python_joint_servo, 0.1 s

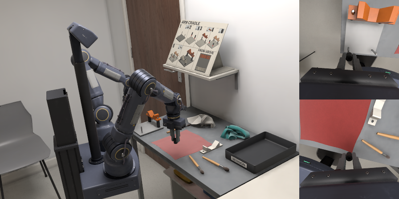R joints -10 24 17 114 -30 56 10, 378 -99 104, 0 0 -100, 57 -82 0, 18. L joints -10 -10 -30 132 -30 53 12, 251 338 101, 0 0 -100, 26 -97 0, 18. Torso joints 430. Base. Camera -104 -1548 913, 23 91 -35, 95 -28 -11
right.servo_j([-0.174, 0.415, 0.290, 1.987, -0.522, 0.980, 0.181])
right.gripper.move(0.018)
left.servo_j([-0.167, -0.182, -0.529, 2.308, -0.530, 0.932, 0.212])
left.gripper.move(0.018)
torso.move(0.430)
base.move(0.000, 0.000, 0.000)

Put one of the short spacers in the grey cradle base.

right.gripper.move(0.010)
left.servo_j([-0.165, -0.178, -0.534, 2.309, -0.530, 0.923, 0.208])
left.gripper.move(0.010)
